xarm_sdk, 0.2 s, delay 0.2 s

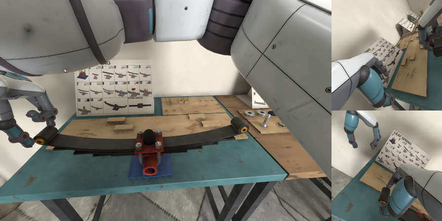R 561 312 169, 0 0 -100, 100 -2 0, 35, tips 21 19 153, 22 95 155, 9 53 92. L 712 493 185, 17 -20 -97, -63 73 -26, 57, tips 21 -19 153, 30 -97 155, 6 -96 155. Base. Head -4 31. Camera 272 -6 389, 85 -6 -52, -7 -100 0
right.set_servo_cartesian([561.5, 312.1, 168.6, -179.9, -0.2, 88.9])
right.set_gripper_position(247)
right.move_thumb(21.1, 19.2, 153.4)
right.move_index(21.7, 94.9, 154.7)
right.move_middle(8.7, 53.3, 92.2)
left.set_servo_cartesian([711.7, 493.1, 185.2, -164.9, 0.0, -139.3])
left.set_gripper_position(407)
left.move_thumb(21.3, -19.0, 152.9)
left.move_index(29.9, -96.7, 154.8)
left.move_middle(5.8, -96.1, 154.7)
base.move(0.0, 0.0, 0.0)
head.move(-4.0, 31.0)

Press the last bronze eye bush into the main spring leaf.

right.set_servo_cartesian([566.0, 312.7, 166.5, -179.8, -0.2, 88.9])
right.set_gripper_position(215)
right.move_thumb(21.4, 19.8, 153.4)
right.move_index(21.0, 86.3, 153.5)
right.move_middle(8.3, 54.3, 93.3)
left.set_servo_cartesian([711.4, 493.4, 185.2, -164.8, 0.0, -139.3])
left.set_gripper_position(405)
left.move_thumb(21.3, -19.3, 152.8)
left.move_index(29.8, -96.6, 154.8)
left.move_middle(5.8, -96.0, 154.7)
base.move(0.0, 0.1, 0.0)
